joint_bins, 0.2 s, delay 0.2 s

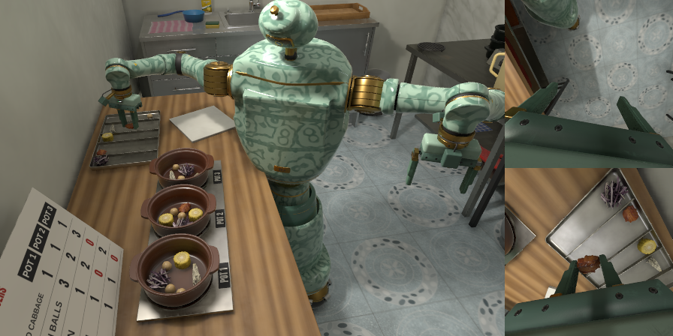R joints 113 136 -89 119 -138 126 -60, 154 -592 131, 0 -1 -100, -3 -100 1, 39. L joints 134 82 -99 113 158 -141 88, 399 421 253, 0 0 -100, 0 100 0, 110. Torso joints 246. Base. Camera 1152 184 794, -77 -23 -60, -28 96 -1

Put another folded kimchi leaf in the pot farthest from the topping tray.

141 107 116 138 125 133 163 85 129 127 128 127 130 126 129 255 126 128 128 128
